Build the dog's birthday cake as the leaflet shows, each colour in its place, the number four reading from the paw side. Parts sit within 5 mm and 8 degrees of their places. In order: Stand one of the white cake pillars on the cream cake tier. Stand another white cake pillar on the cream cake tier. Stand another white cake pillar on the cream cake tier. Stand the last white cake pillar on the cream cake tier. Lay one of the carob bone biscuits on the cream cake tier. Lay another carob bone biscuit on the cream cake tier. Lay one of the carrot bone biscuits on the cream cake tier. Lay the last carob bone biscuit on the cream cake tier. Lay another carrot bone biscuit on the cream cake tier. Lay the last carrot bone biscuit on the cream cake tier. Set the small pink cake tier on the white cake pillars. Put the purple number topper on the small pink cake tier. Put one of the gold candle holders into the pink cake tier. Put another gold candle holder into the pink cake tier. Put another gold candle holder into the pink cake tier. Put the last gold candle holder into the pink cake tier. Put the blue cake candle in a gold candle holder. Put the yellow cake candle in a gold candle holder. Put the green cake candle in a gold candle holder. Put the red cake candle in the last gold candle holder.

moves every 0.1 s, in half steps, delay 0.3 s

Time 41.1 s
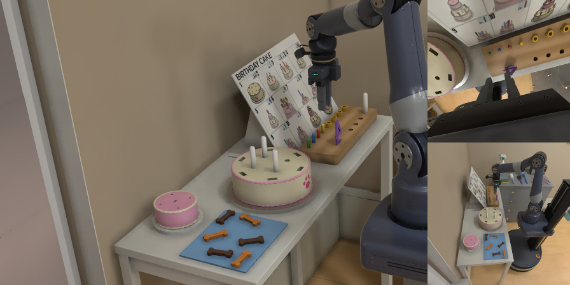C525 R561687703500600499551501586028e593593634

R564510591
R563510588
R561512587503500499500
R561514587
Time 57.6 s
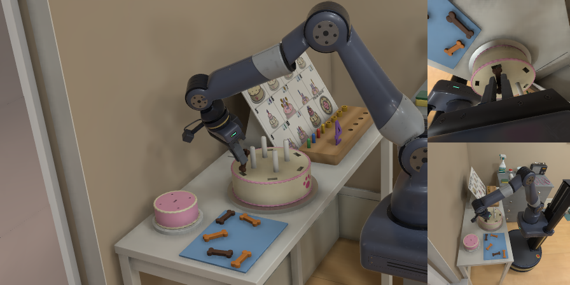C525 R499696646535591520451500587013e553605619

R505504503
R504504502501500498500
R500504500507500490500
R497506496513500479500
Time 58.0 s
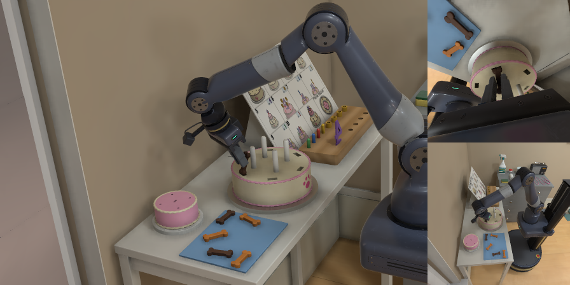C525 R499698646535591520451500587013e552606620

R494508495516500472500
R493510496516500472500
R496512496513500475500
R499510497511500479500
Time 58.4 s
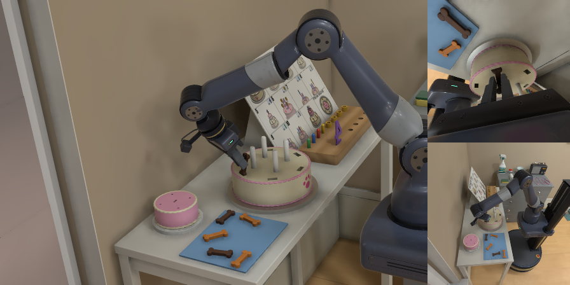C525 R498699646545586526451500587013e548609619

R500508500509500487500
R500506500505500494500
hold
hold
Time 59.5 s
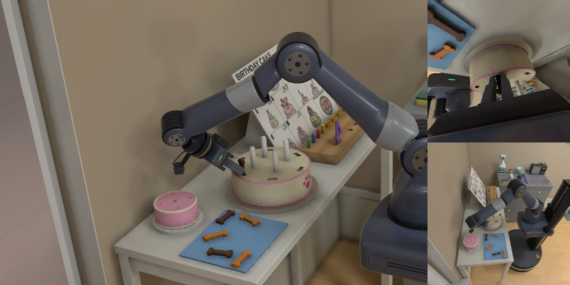C525 R497702645560572534451500587013e536620617

hold
R503500499500500500508
hold
hold
R504498502
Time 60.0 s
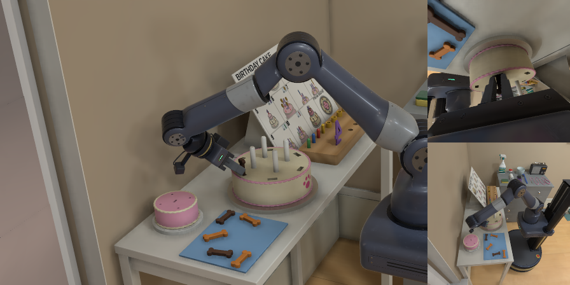C525 R497702645560572534451500587013e536620617

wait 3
R492484494
R480472486
R477474479502494501500
R479482471504486500500
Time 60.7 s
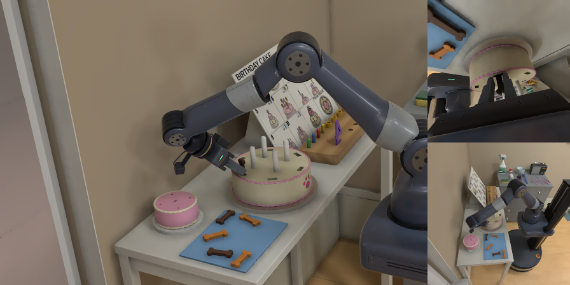C525 R497702645560572534451500587021e536620617

R481498457511474496500
R481516445516462490500
R482530442519456485500
R484542447520456483500
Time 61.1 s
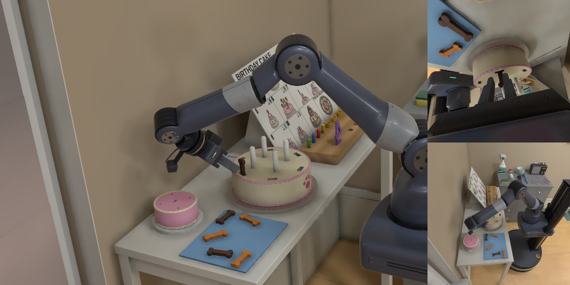C525 R492697640559571538446499584021e535621613

R488550458519460480500
R490554470519466480500
R495548484514476485500
R498536495507486490500
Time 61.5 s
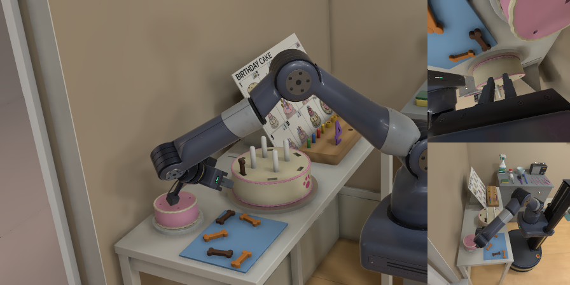C525 R488703628549559564423495564021e531626600

R502522501503494495500
R502512501
hold
hold
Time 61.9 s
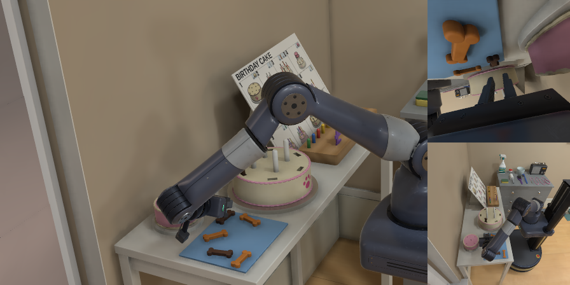C525 R486714624542546578412500548021e527635592

hold
hold
hold
hold
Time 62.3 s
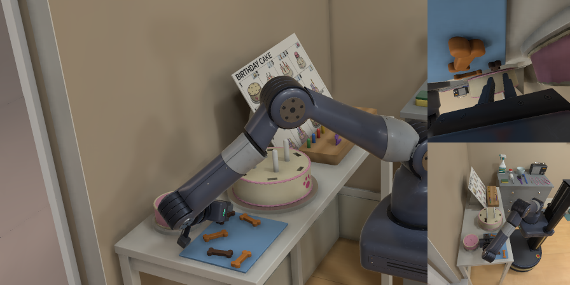C525 R486716624542545579412500547021e526636592

R502510501
R503520499
R501518498
R500512500
R502508501
R504504502
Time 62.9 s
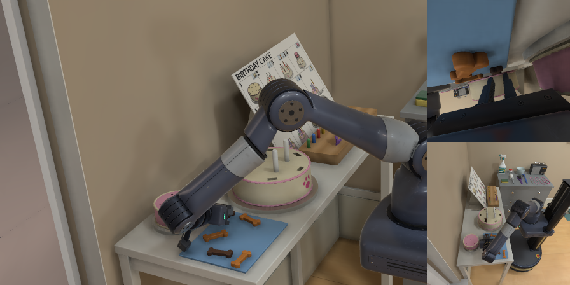C525 R486718624542545579412500547021e525638592

hold
hold
R502500501500500500491
hold
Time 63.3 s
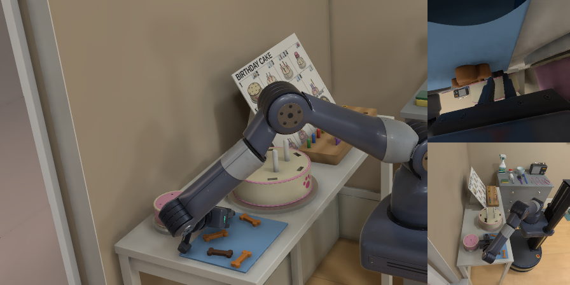C525 R486720624542545579412500547021e524639592

hold
hold
hold
hold
R503476499500502504500
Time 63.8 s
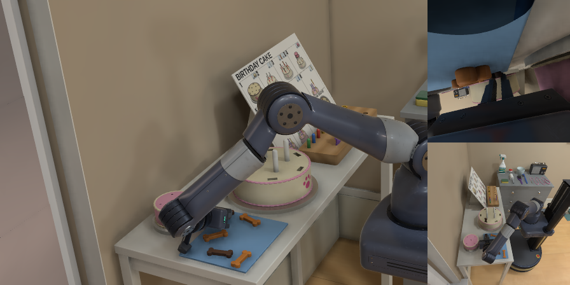C525 R486720624542545579412500547012e524639592

R504452500498504513500
R515428505495510527500
R526416511493518541500
R535416515491524549500
R540424518491526549500
R546432521489530548500
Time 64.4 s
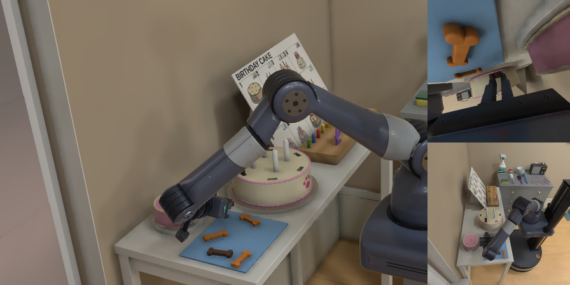C525 R487711624540550576414492550012e529630593

R551440524487532547500
R553448524486532545500
R553452524485534544500
R554456525483536543500
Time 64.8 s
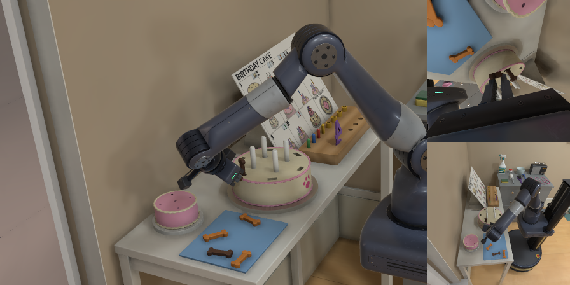C525 R494696627533567567430469564012e547609601

R558462527482538540500
R562466527481540537500
R564470528480542535500
R568480530479540532500
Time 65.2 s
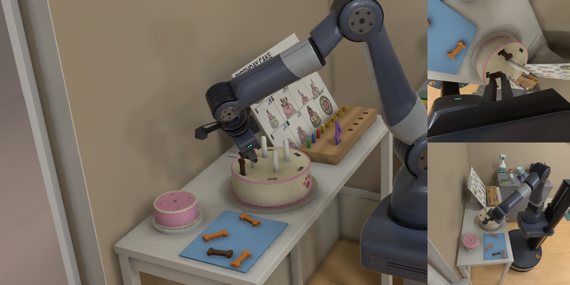C525 R506684633520585550467458585012e570596608

R570490531477540531500
R570508531477540529500
R562528529477540524500
R547552522477538520500
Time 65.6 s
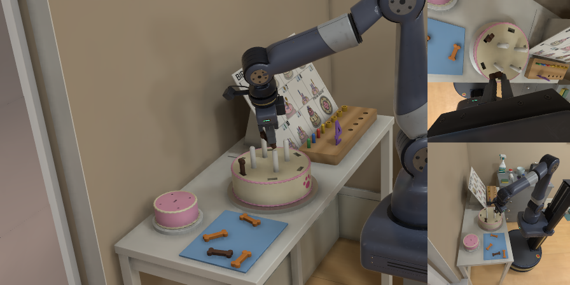C525 R520678639508594532505468594012e593590611

R533568514478534518500
R519562507484524514500
R508544502491516509500
R501528498
